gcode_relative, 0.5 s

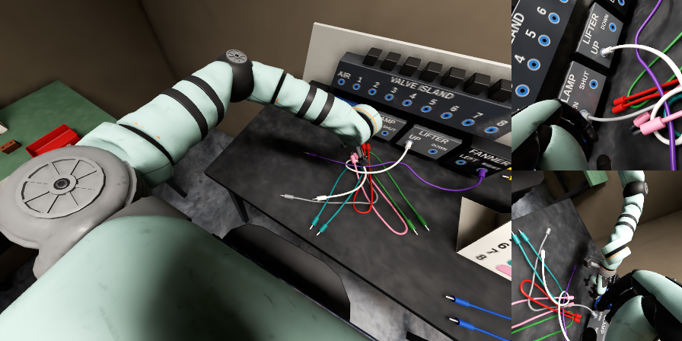R 363 -272 291, 33 -8 -94, 25 97 0, 13, tips 14 22 90, 14 58 91, 5 36 62. L 553 -38 82, 19 20 -96, -87 50 -7, 10, tips 15 -24 90, 15 -55 91, 5 -37 62. Base. Head 30 56. Camera 98 34 541, 41 28 -87, 50 -87 -5

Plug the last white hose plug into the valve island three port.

T1 G91 G1 X0.0 Y0.0 Z0.0 A0.0 B0.0 C0.0 S12.8
T2 G91 G1 X-22.7 Y44.2 Z-9.2 A2.5 B-0.8 C16.3 S15.0
T2 M100 (thumb) -0.5 1.3 0.0
T2 M100 (index) -0.5 -1.0 0.5
